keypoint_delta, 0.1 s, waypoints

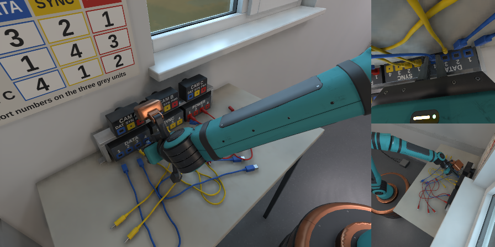R -123 479 436, -52 60 61, -77 0 -64, 14. Camera 506, -2 66 75, 100 3 0

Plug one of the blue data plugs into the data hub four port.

R488499513489498493511498511
